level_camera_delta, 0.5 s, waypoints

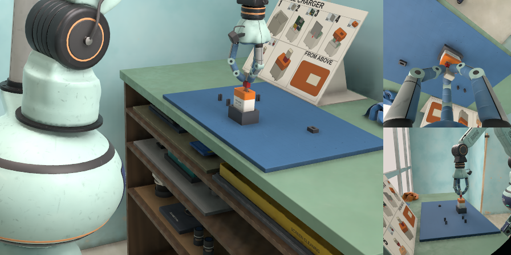R 153 412 1433, -1 100 -1, -44 0 90, 9, tips 0 -11 145, 12 7 145, -11 6 146. Base. Camera 545, 1 36 93, 100 -2 0

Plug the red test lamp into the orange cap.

R500505500500500500491t500509495i485495492m516494491
